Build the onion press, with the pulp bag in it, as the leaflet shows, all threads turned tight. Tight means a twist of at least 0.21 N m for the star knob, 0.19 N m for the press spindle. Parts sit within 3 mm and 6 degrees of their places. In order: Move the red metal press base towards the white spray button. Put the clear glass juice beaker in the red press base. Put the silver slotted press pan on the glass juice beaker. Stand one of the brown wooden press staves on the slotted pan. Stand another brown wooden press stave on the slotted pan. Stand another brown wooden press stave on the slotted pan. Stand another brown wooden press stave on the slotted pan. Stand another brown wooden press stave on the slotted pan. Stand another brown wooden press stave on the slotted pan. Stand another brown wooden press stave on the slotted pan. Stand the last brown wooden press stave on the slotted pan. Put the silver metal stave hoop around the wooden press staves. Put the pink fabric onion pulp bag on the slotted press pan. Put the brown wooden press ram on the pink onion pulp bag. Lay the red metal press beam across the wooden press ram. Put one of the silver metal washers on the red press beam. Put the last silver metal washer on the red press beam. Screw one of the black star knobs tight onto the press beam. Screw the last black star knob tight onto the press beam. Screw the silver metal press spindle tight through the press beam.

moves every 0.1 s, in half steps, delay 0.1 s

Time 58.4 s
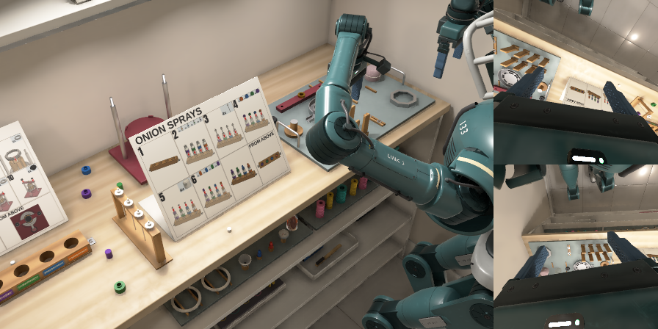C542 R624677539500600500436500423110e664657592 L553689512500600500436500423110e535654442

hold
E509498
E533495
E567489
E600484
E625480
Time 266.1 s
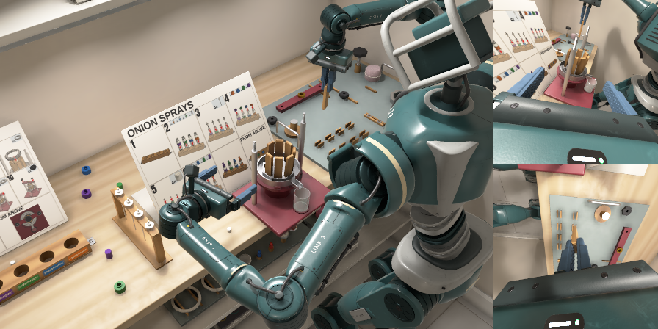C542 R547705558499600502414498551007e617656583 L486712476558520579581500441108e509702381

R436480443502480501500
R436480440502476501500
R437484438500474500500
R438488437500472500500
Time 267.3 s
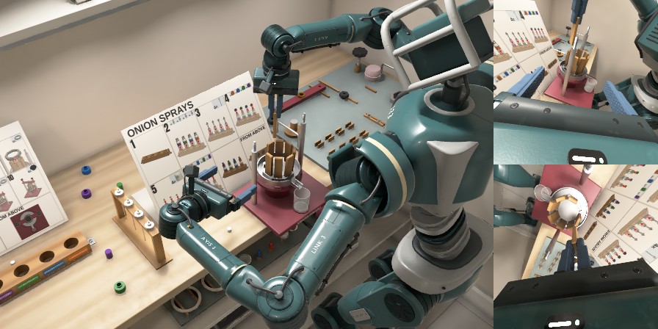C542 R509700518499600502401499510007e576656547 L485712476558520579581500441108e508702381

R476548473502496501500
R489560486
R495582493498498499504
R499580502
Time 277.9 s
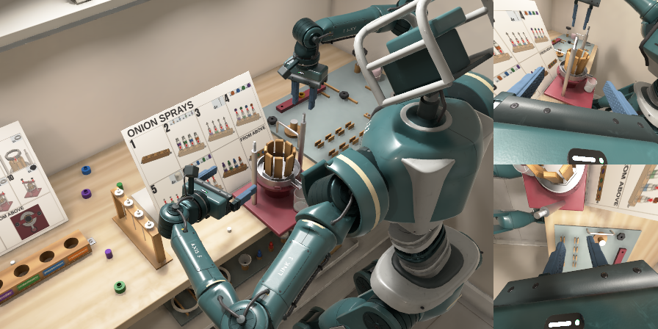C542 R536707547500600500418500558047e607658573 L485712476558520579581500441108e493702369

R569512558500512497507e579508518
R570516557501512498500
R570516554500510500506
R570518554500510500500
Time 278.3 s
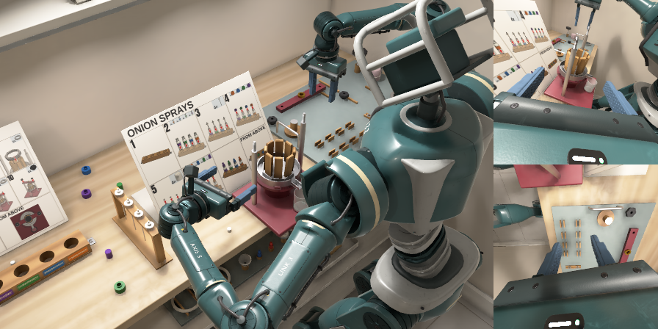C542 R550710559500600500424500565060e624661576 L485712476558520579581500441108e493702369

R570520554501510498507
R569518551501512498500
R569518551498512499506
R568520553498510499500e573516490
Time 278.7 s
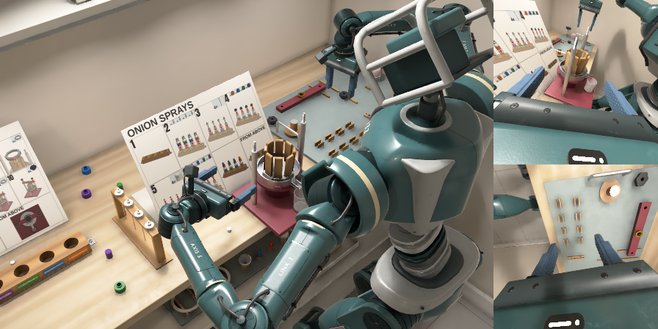C542 R565714570500600500429500571073e640666576 L485712476558520579581500441108e493702369

R570520554500510500507
R570518554501510498500
R570520554501512498507
R570520554500512500500
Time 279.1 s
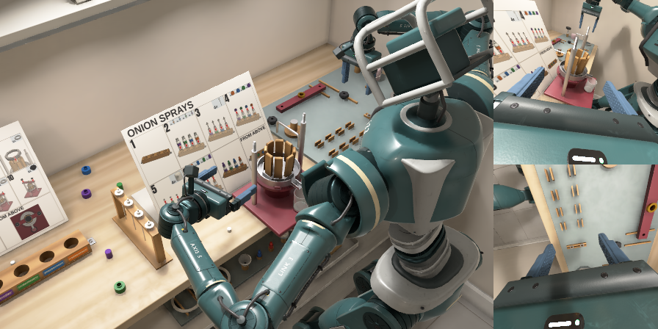C542 R580718581500600500435501576087e654670573 L485712476558520579581500441108e493702369

R571522552500510500505
R569524551500508500500
R566528551501508498504
R565532553501506498500
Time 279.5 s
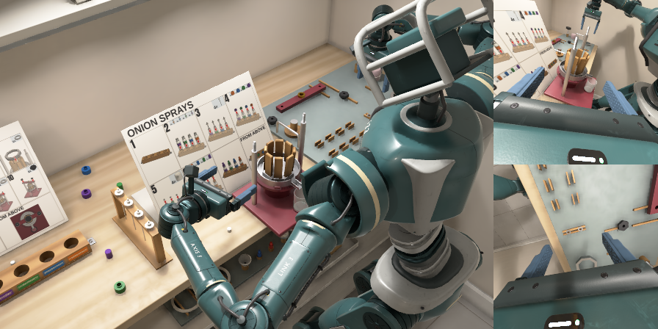C542 R594724593500600499440501580096e665675568 L485712476558520579581500441108e493702369

R564536552500504500503
R565538550500504500500
R565538550501504498504
R565538550501504498500
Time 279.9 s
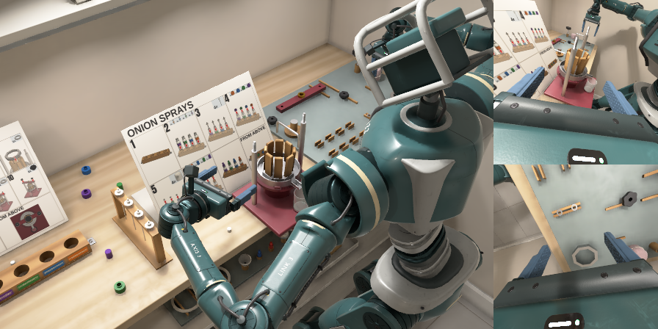C542 R608732604500600499443501582103e672678564 L485712476558520579581500441108e493702369

R565538550500504500504
R562542548502506501500
R557544544
R548546536
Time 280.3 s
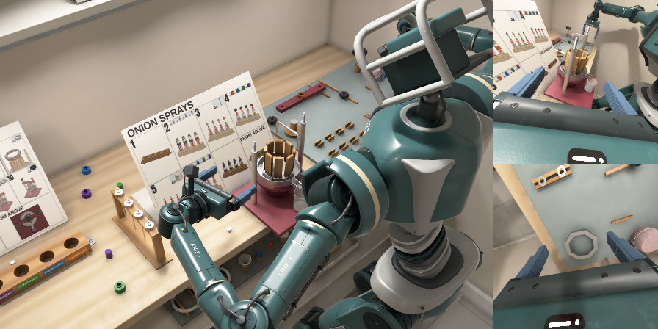C542 R621740614500600500445500584107e675681561 L485712476558520579581500441108e493702369

R537548530500502500500e499498502
R528548523
R519540518
R511524509
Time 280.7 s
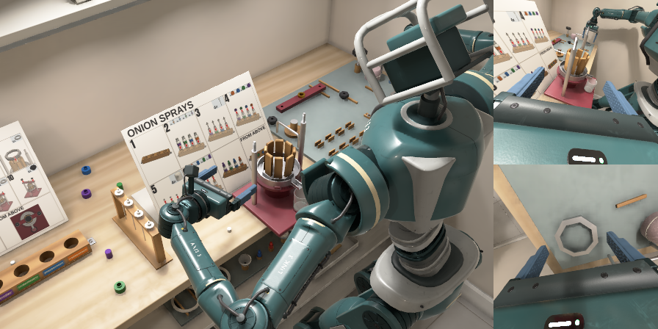C542 R627750619500600499446501584107e675681562 L485712476558520579581500441108e493701369

hold
R498500499
hold
R500500500
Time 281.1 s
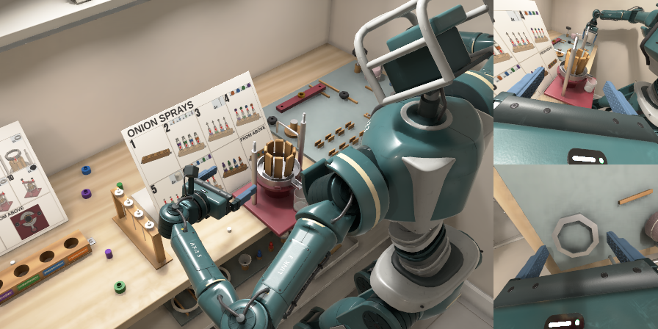C542 R628751619500600500446500584107e674681562 L485712476558520579581500441108e493701369

hold
R500502500
R500508500
R500516500500500500496
R499520502
R497524500500500500495
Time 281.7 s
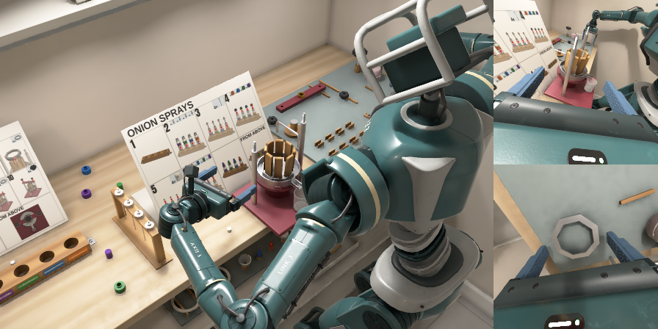C542 R628753619500600500446500584103e674682562 L485712476558520579581500441108e493701369

R498524499
R500522500
R500516500
R500510500
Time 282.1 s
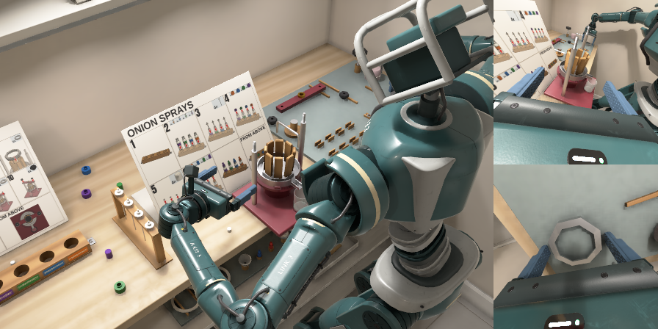C542 R628758619500600500446500584101e673682563 L485712476558520579581500441108e493701369

R500504500
R500502500500500500503
hold
hold
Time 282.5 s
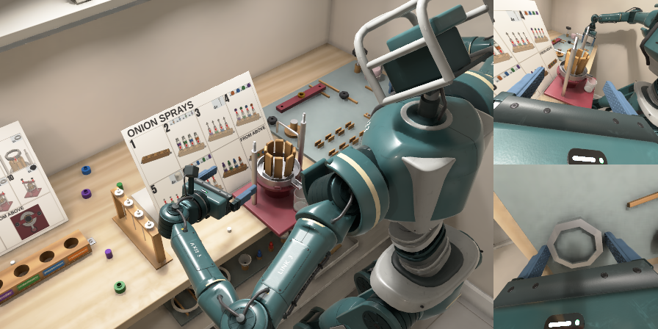C542 R627759619500600500446500584104e673682563 L485712476558520579581500441108e493701369

R500500500500500500495
hold
hold
R500500500500500500493
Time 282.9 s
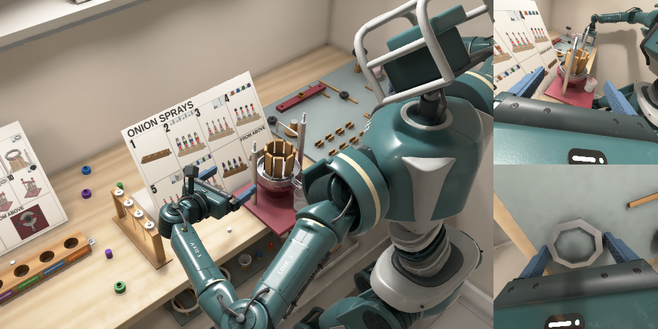C542 R627759619500600500446500584099e673682563 L485712476558520579581500441108e493701369

hold
R500500500500500500493
hold
R500500500500500500493
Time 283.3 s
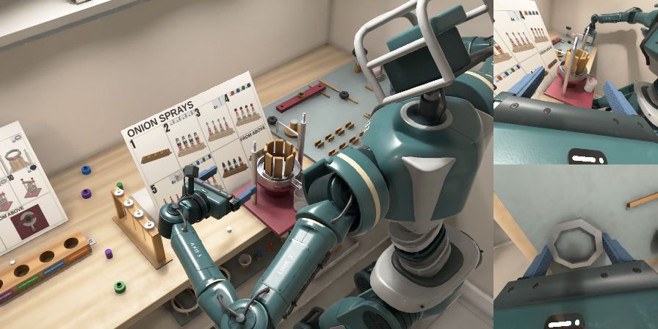C542 R628759619500600500446501584087e673682563 L485712476558520579581500441108e493701369

hold
hold
hold
R498480499
R495460496
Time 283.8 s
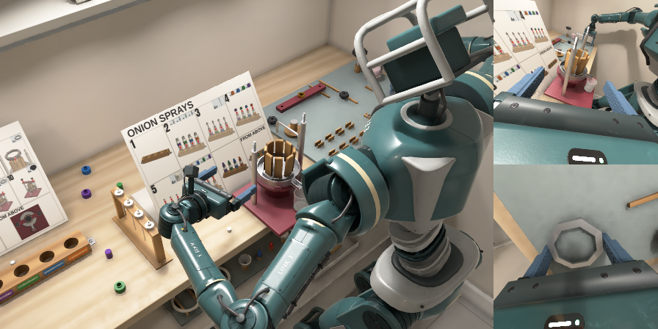C542 R627758619500600499446501584087e673682563 L485712476558520579581500441108e493701369

R489444491
R483438486
R477430481
R472428474
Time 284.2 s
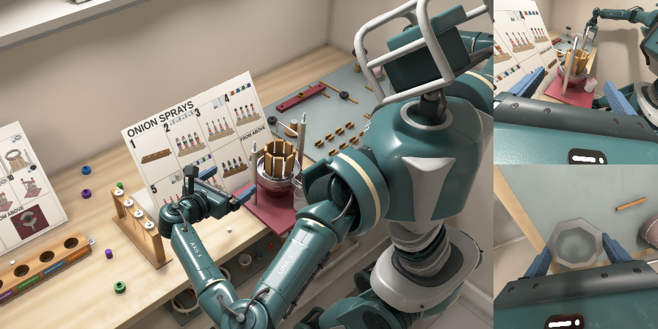C542 R624745616500600500446500584087e675680562 L485712476558520579581500441108e493701369

R467428471
R461428468
R458434463
R453440456500498500500
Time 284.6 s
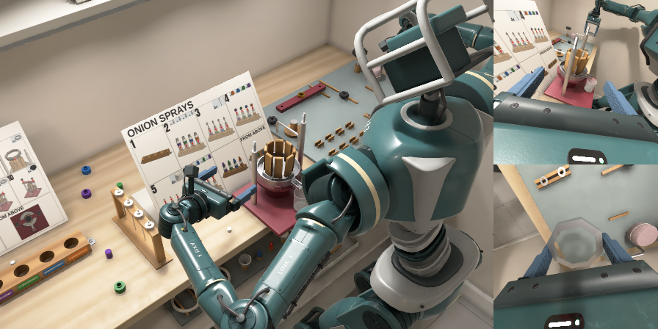C542 R616730610500600500446500584087e675679562 L485712476558520579581500441108e493701369

R447446451
R444452449
R442456448498498499500e476482517
R440458446498496499500
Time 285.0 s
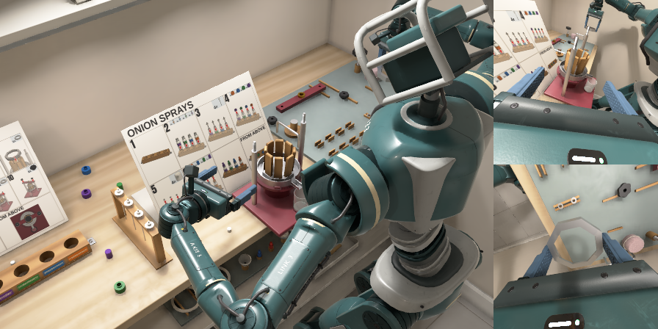C542 R605719599500600500445500584087e671676565 L485712476558520579581500441108e493700369

R442460445
R440460444499498502500
R440458446499498502500e462476518
R439460445
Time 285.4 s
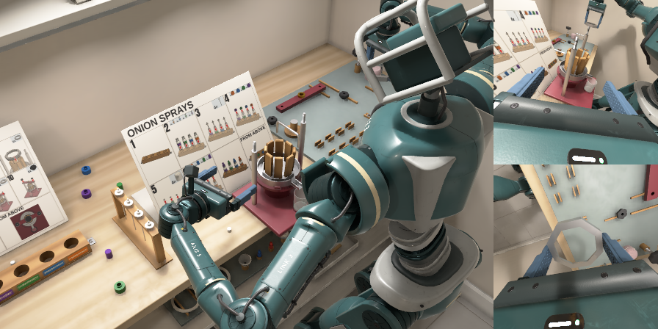C542 R592711587500600500443501582087e664672569 L485712476558520579581500441108e493701369

R440458444500498500500
R440458444500496500500
R442460445
R442460445500498500500
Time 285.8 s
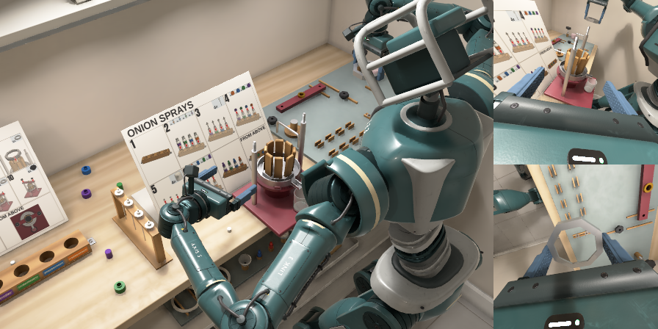C542 R580702575501600500442500581087e653666573 L485712476558520579581500441108e493701369

R442462445500498500500
R440466444499496502500
R439474442
R438480440500498500500e432466504
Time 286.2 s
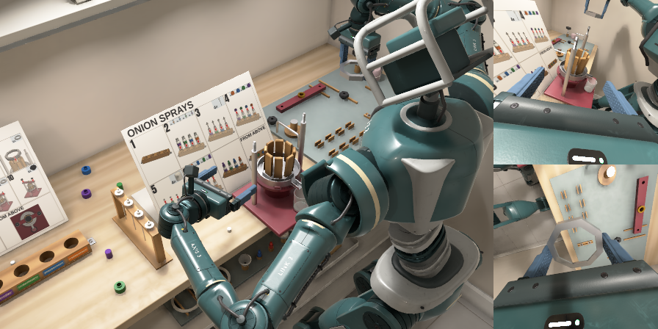C542 R567695563500600500440500580087e639660575 L485712476558520579581500441108e493701369

R438486437500498500500
R439492435500496500500
R439498435
R438496434499496502500
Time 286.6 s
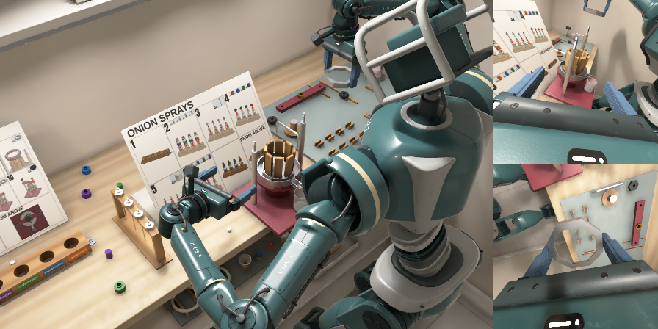C542 R555693550501600500439501579087e624654574 L485712476558520579581500441108e493700369

R436496433e426476483
R439496432
R438498434500498500500
R437498435500496500500
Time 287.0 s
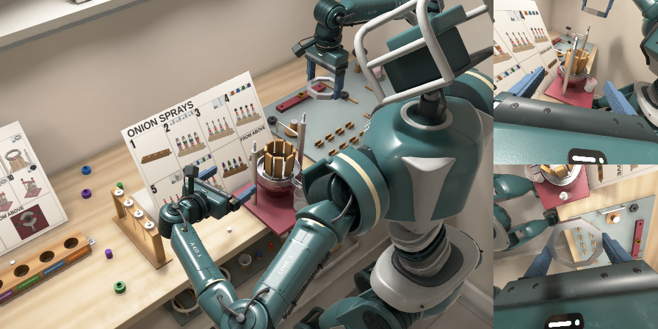C542 R541692536501600500437501578087e607650570 L485712476558520579581500441108e493701369

R437502435
R437504435500498503500
R438506437502498504500
R438508437502498504500
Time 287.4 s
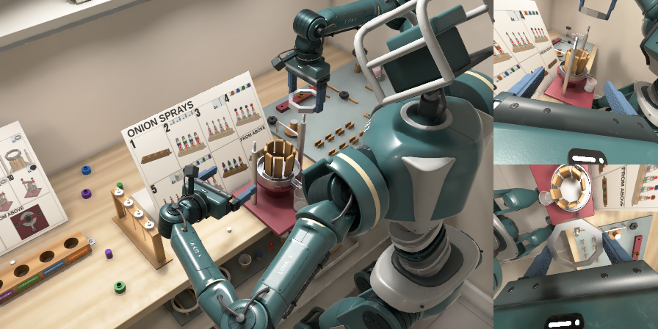C542 R528693522500600500436500577087e591648562 L485712476558520579581500441108e493700369

R443516443503498503500
R449526451505498504500e451498462
R462544467506498512500
R474558481508498519500
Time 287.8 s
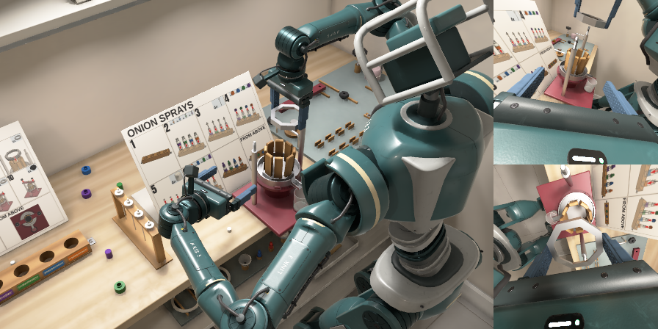C542 R517699511496600504435494576087e580648555 L485712476558520579581500441108e493700369

R488566493509500518500
R496566499507500513500
R499560502 L500500500
R499548502
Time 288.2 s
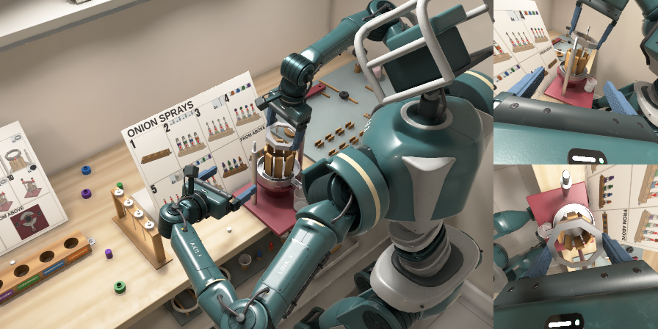C542 R515712511486599509436484575087e579652556 L485712476558520579581500441108e493700369

R499530502
hold
hold
hold
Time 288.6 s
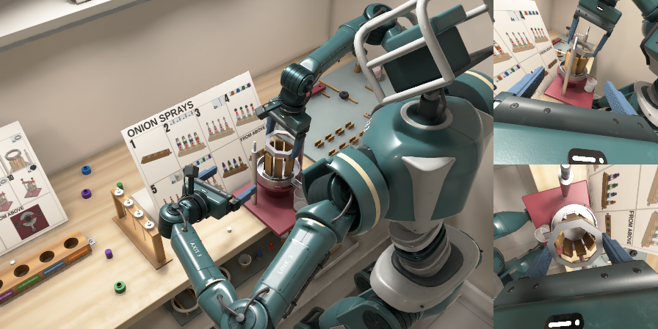C542 R515716511486599508436485575087e579654557 L485712476558520579581500441108e493700369

R500500500
R500504500
R502506501
R502508501
R500508503
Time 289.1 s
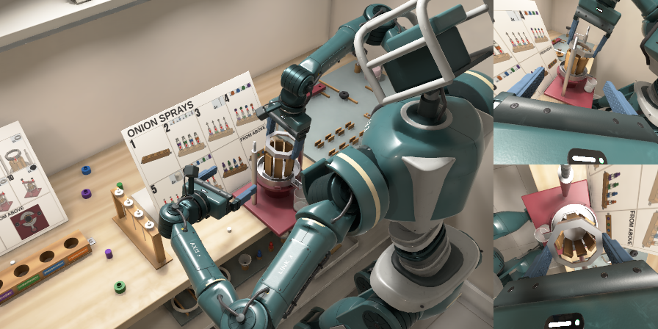C542 R515717511486599508436485575087e579655557 L485712476558520579581500441108e493700369

R499510502
R500508500
R500506500
hold
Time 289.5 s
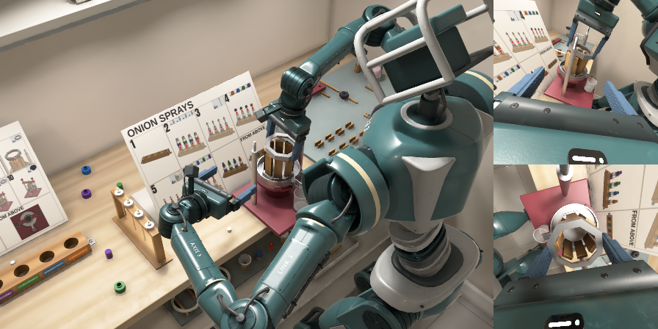C542 R515719511486599508436485575087e578656557 L485712476558520579581500441108e493700369

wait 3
R497500500
R496500502
R496500502
R496500502
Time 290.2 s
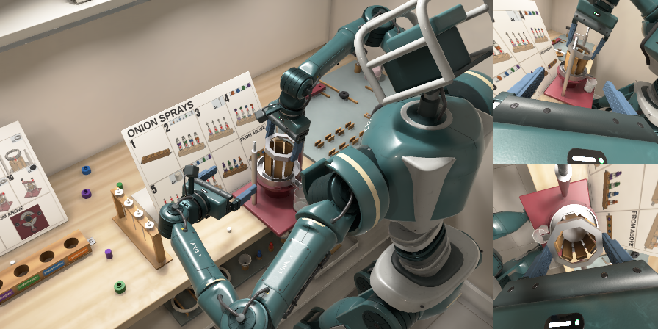C542 R515719511486599508436485575087e578656557 L485712476558520579581500441108e493700369

R496500502
hold
R499498502
hold
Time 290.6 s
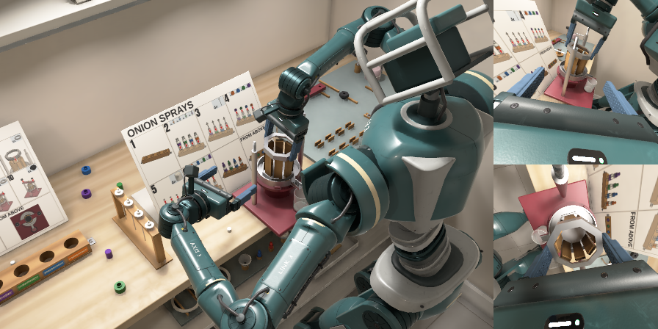C542 R514719512486599508436485575087e578656557 L485712476558520579581500441108e493700369

hold
hold
R500500500498500499500
R500502500497500497500
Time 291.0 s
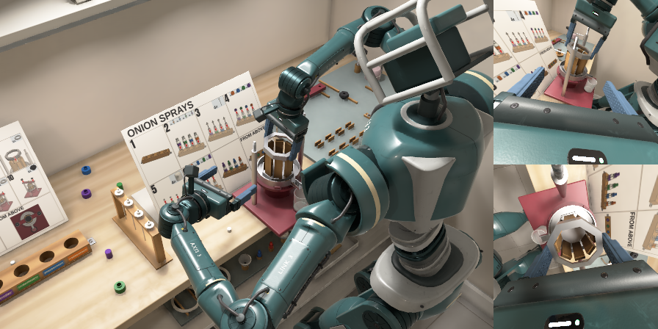C542 R514719512487599508436485575087e578656557 L485712476558520579581500441108e493700369

R499502502497500495500
R499504502496500492500
R500504500496500492500
R500504500496500492500
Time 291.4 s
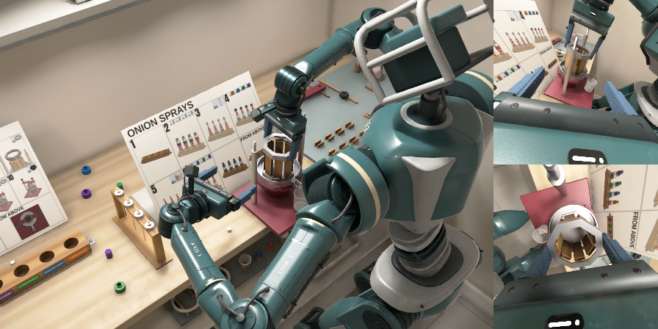C542 R514720512491599505435490576087e577658557 L485712476558520579581500441108e493700369

R500502500496500492500
R498504499496500492500
R500504500498500493500
R500502500497500495500
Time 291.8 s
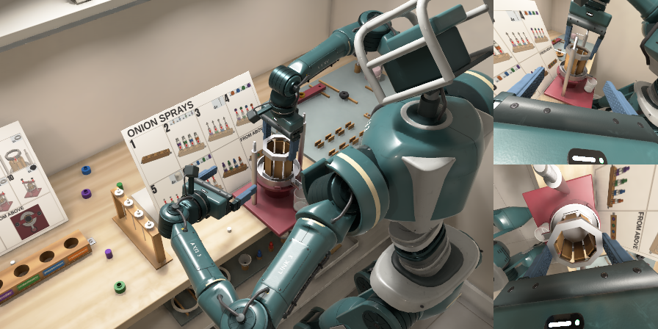C542 R514721512497600503435496576087e575659556 L485712476558520579581500441108e493700369

hold
hold
hold
R500502500
hold
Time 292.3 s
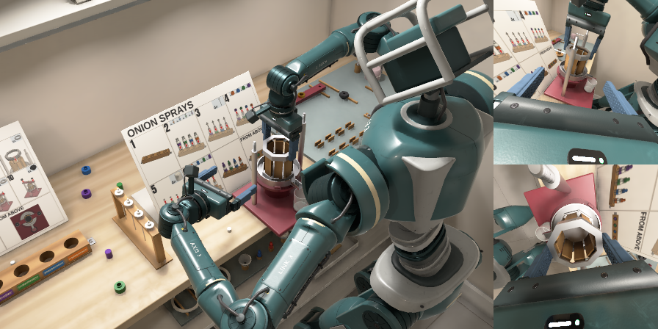C542 R514721512498600502435497576087e575659556 L485712476558520579581500441108e493700369

R500504500
R500506500
R500506500
R499506502
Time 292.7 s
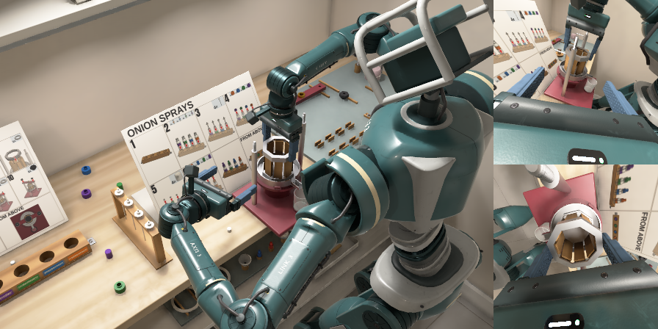C542 R514722512498600502435497576087e575660556 L485712476558520579581500441108e493700369

hold
R500504500
hold
hold
R500502500
R500500500
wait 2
R500500500500500500514
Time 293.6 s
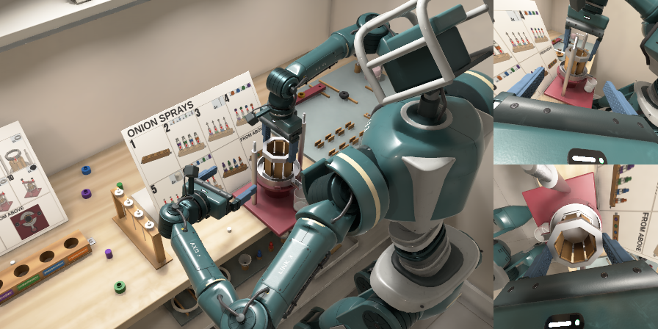C542 R514723512498600502435497576087e575660556 L485712476558520579581500441108e493700369

R500500500500500500511
hold
hold
hold
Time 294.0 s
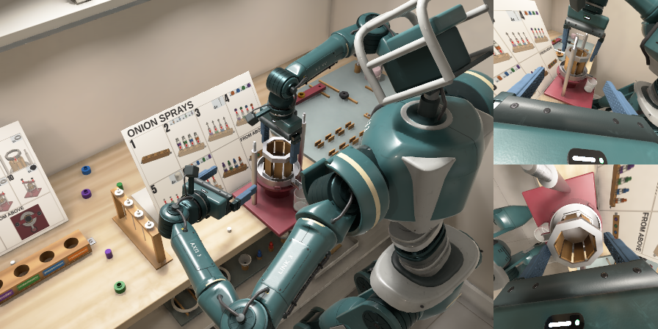C542 R514723512498600502435497576098e575660556 L485712476558520579581500441108e493700369

hold
R500478500 Le500512500
R502456501500500500503
R505438504
R509432508498500499494
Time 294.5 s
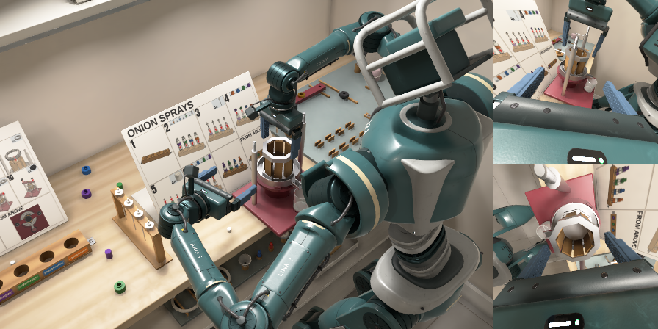C542 R514715513498600502435497576101e576657555 L485712476558520579581500441108e493702369

R515432517495498496500
R519436528497496495500
R529452544500494497500
R537468559501492498497
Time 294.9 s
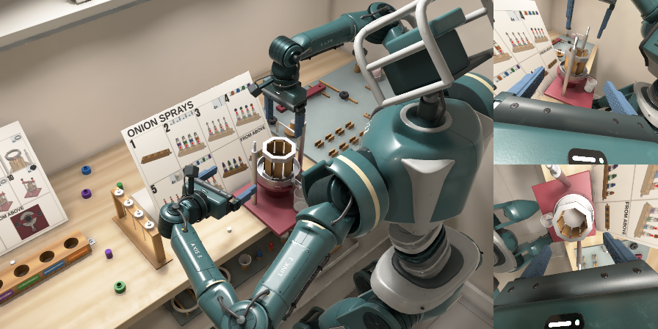C542 R518702518500600500433500574095e582653558 L485712476558520579581500441108e493702369

R545482568500490500507
R549488573500490500500
R549494576501490498500
R548498578501492498500
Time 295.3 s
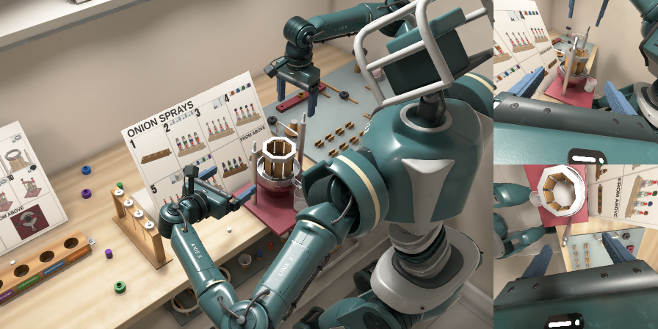C542 R528699533500600501428500569092e595654567 L485712476558520579581500441108e493702369

R549502579503490500500
R551506580503488500496
R551510577504486498500e565512522
R549514576504486498500
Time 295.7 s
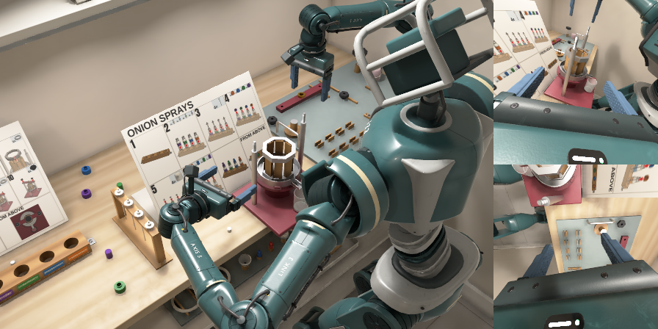C542 R539700550500600502422499562088e609657573 L485712476558520579581500441108e493702369

R549518573504486498500
R550520574503486497500
R552522576503484497500
R551520577504484498497
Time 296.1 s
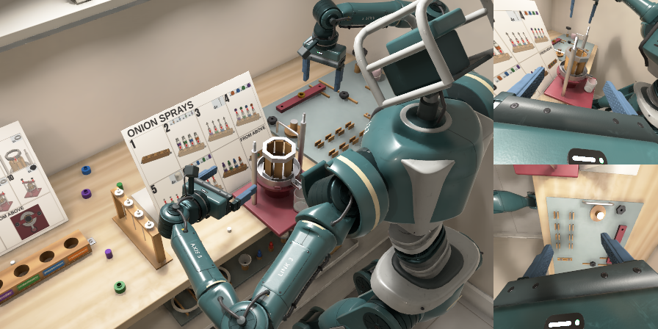C542 R549704566501600504415499553088e622662576 L485712476558520579581500441108e493702369

R552522576504486498507
R552520576504486498500
R552520576503486500500e555514499
R552520576503484500500
